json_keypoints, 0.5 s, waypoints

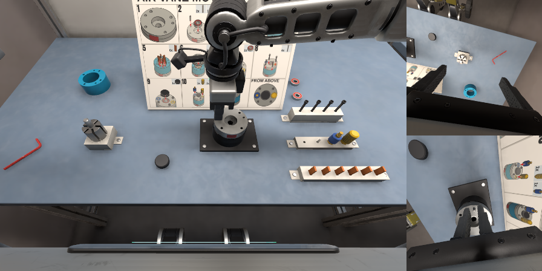R 402 -37 92, 1 -1 -100, 100 0 1, 15. L 324 332 303, 0 0 -100, 0 100 0, 110. Base. Head 0 57. Camera 110 0 438, 54 0 -84, 0 -100 0
{"right": {"points": [400.5, -35.8, 212.4, 383.9, -36.7, 92.3, 419.4, -36.9, 92.6]}, "left": {"points": [324.1, 331.7, 423.1, 324.0, 396.6, 303.1, 324.2, 266.6, 303.2]}, "base": [0.0, 0.0, 0.000], "head": [0.000, 1.000]}

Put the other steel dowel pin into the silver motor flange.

{"right": {"points": [393.6, -98.5, 239.6, 376.1, -98.2, 119.6, 411.5, -98.4, 119.7]}, "left": {"points": [324.0, 331.6, 423.2, 323.9, 396.5, 303.1, 324.2, 266.5, 303.2]}, "base": [-0.2, 0.0, 0.000], "head": [0.000, 0.998]}
